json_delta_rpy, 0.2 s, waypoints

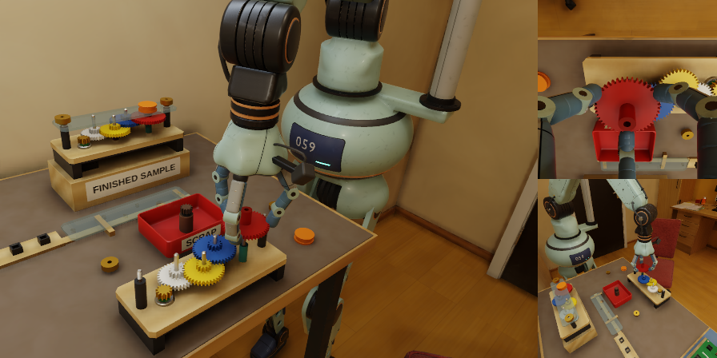R 508 136 116, -1 -1 -100, 78 -63 0, 59, tips 0 -37 146, 32 19 146, -32 18 146. Base. Camera 902 434 452, -73 -49 -48, -60 80 10

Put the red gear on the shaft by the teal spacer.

{"arm": {"position": {"x": -0.3, "y": -0.9, "z": -10.4}, "rotation": {"roll": 0.2, "pitch": -0.2, "yaw": 0.2}, "grip": 0.31, "thumb": {"thumb_x": 0.0, "thumb_y": 12.8, "thumb_z": -3.6}, "index": {"index_x": -15.9, "index_y": -9.5, "index_z": -5.4}, "middle": {"middle_x": 16.2, "middle_y": -9.2, "middle_z": -5.5}}, "base": {"forward": -0.1, "left": 0.1, "turn_left": 0.0}}
